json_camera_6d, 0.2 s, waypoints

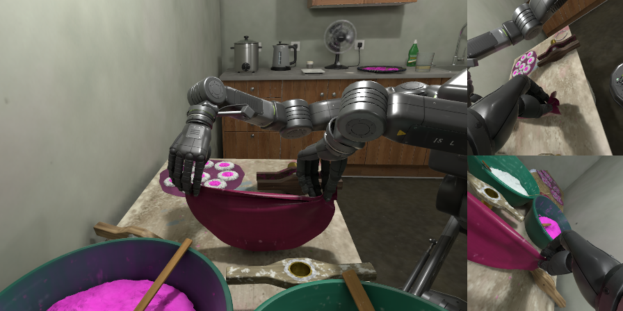R -85 71 678, -14 96 24, -10 23 -97, 0, tips 16 37 125, 22 51 126, 4 49 126, -12 47 122, -27 49 109. L 187 75 647, 2 93 37, 26 36 -90, 0, tips 16 -38 126, 21 -52 126, 4 -49 127, -13 -47 122, -27 -49 109. Camera 476, -3 -93 -36
{"right": {"position": [-0.085, 0.071, 0.678], "rotation": [0.985, 0.158, -0.064, -0.099, 0.225, -0.969], "gripper": 0.000, "thumb": [0.016, 0.037, 0.125], "index": [0.022, 0.051, 0.126], "middle": [0.004, 0.049, 0.126], "ring": [-0.012, 0.047, 0.122], "little": [-0.027, 0.049, 0.109]}, "left": {"position": [0.187, 0.075, 0.647], "rotation": [0.967, -0.115, 0.229, 0.255, 0.357, -0.899], "gripper": 0.000, "thumb": [0.016, -0.038, 0.126], "index": [0.021, -0.052, 0.126], "middle": [0.004, -0.049, 0.127], "ring": [-0.013, -0.047, 0.122], "little": [-0.027, -0.049, 0.109]}}

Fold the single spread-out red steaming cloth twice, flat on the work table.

{"right": {"position": [-0.082, 0.071, 0.712], "rotation": [0.982, 0.179, -0.058, -0.095, 0.203, -0.975], "gripper": 0.000, "thumb": [0.016, 0.048, 0.122], "index": [0.020, 0.043, 0.124], "middle": [0.004, 0.045, 0.124], "ring": [-0.012, 0.047, 0.122], "little": [-0.027, 0.049, 0.109]}, "left": {"position": [0.191, 0.076, 0.682], "rotation": [0.971, -0.109, 0.212, 0.237, 0.343, -0.909], "gripper": 0.001, "thumb": [0.016, -0.051, 0.122], "index": [0.020, -0.046, 0.123], "middle": [0.005, -0.044, 0.124], "ring": [-0.013, -0.047, 0.122], "little": [-0.027, -0.049, 0.109]}}
